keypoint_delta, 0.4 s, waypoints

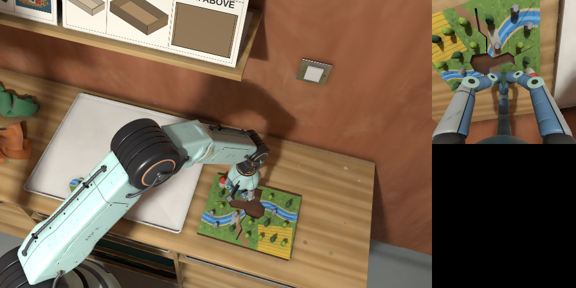R 124 1096 500, -1 100 0, -50 0 87, 8, tips 0 -12 146, 10 6 146, -11 6 147. Base. Camera 1200, 4 85 52, 100 -4 0

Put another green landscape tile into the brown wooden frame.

R502543499496501509503500495t499514493i483490488m519487487 B500500500
